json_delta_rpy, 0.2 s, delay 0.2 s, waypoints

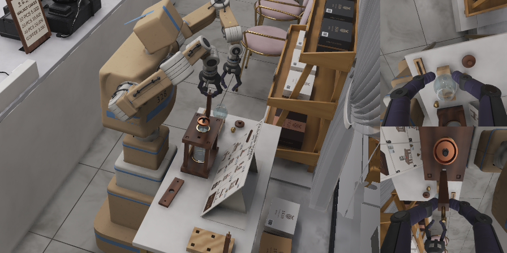R 291 29 361, 0 26 -97, -100 1 0, 11, tips 0 -14 144, 0 13 145. L 321 349 190, 0 0 -100, 98 -18 0, 26, tips 0 22 146, 0 -21 146. Base. Camera 611 -1435 1483, -20 72 -66, 95 31 5

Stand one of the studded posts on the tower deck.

{"right": {"position": {"x": -0.1, "y": -0.7, "z": -8.0}, "rotation": {"roll": -0.4, "pitch": 0.0, "yaw": -0.2}, "grip": 0.00, "thumb": {"thumb_x": 0.0, "thumb_y": 27.6, "thumb_z": -16.4}, "index": {"index_x": 0.0, "index_y": -39.3, "index_z": -26.8}}, "left": {"position": {"x": 0.0, "y": 0.1, "z": -0.1}, "rotation": {"roll": -0.2, "pitch": 0.1, "yaw": -0.2}, "index": {"index_x": 0.0, "index_y": 0.0, "index_z": -0.8}}, "base": {"forward": 0.1, "left": -0.2, "turn_left": 0.0}}
